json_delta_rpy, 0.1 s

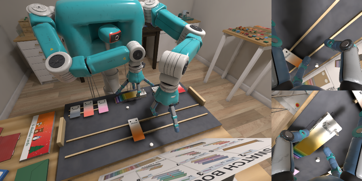R 347 85 61, 0 0 -100, 100 0 0, 45, tips 0 -29 123, 96 0 109, 0 29 123, -96 0 109. L 541 138 95, 0 0 -100, 0 100 0, 45, tips 0 29 123, 96 0 109, 0 -29 123, -96 0 108. Base. Camera 825 -70 495, -72 23 -65, 31 95 -1

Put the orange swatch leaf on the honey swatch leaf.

{"right": {"position": {"x": 0.0, "y": -1.0, "z": 6.3}}, "left": {"position": {"x": 0.0, "y": -0.9, "z": 0.4}, "grip": 0.36}}
